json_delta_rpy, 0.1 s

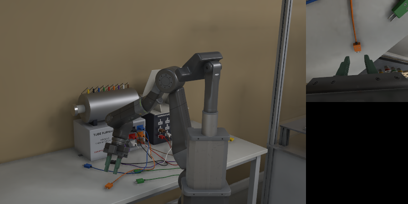R 203 374 75, -44 24 -87, -48 -88 0, 39. Base. Camera -1227 217 781, 97 -2 -25, -2 -100 1

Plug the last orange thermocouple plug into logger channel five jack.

{"arm": {"position": {"x": -0.1, "y": 0.0, "z": -1.7}, "rotation": {"roll": -0.2, "pitch": -0.1, "yaw": 0.3}}}
